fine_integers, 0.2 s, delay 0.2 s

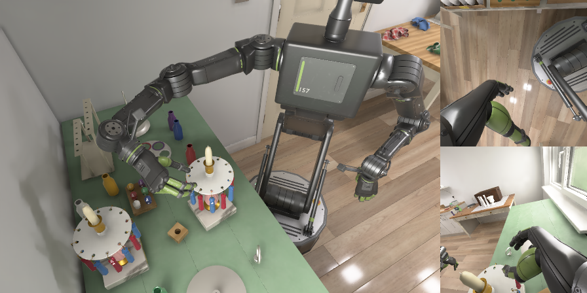R 546 -277 1065, -47 63 -61, 79 61 1, 42, tips 15 18 125, 24 76 126, 6 75 125, -10 40 66, -21 39 59. L 85 267 699, -78 7 -62, -62 -20 76, 96, tips 15 12 123, 21 -106 124, 4 -106 125, -13 -107 122, -28 -104 102. Base. Camera 906 -45 1630, -64 -25 -73, -35 94 -1
54590,-27717,106451,-10035,-20456,-5090,4203,1515,1842,12484,2352,7559,12572,640,7530,12527,-1002,4045,6595,-2133,3925,5920,8483,26690,69866,18703,-15851,-9640,9600,1505,1199,12309,2109,-10567,12423,399,-10620,12530,-1253,-10691,12154,-2813,-10437,10222,0,0,0

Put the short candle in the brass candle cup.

59034,-25035,105335,-11998,-20733,-5035,4200,1511,1853,12484,2353,7644,12574,636,7596,12523,-1010,4050,6613,-2103,3926,5919,8486,26688,69871,18716,-15851,-9643,9600,1505,1199,12309,2109,-10564,12424,399,-10618,12530,-1253,-10690,12154,-2813,-10437,10222,3,-15,0
